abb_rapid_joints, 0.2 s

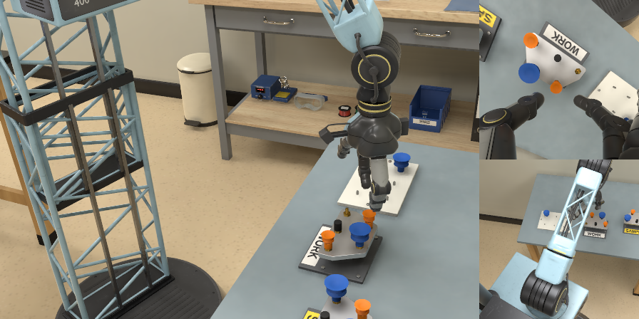R joints -5 65 12 90 -22 28 -110, 744 168 999, -1 1 -100, -76 64 1, 50, tips 0 -38 176, 30 124 157, 0 36 178, -30 125 157. Torso joints 853. Camera 1327 -689 1709, -64 57 -52, 70 71 -8
MoveAbsJ [-5.2,64.9,11.7,90.1,-22.1,27.8,-109.8], vmax, fine, tool0;
g_MoveTo 50.0;
Set_thumb [0.0,-37.7,175.7];
Set_index [30.3,124.1,156.9];
Set_middle [0.0,35.7,178.2];
Set_ring [-30.3,124.5,157.1];
Set_torso [853.4];

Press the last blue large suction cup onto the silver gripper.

MoveAbsJ [-8.5,64.7,11.6,90.6,-21.7,27.5,-106.8], vmax, fine, tool0;
g_MoveTo 50.3;
Set_index [30.3,123.9,157.0];
Set_middle [0.0,35.8,178.1];
Set_ring [-30.3,124.7,157.5];
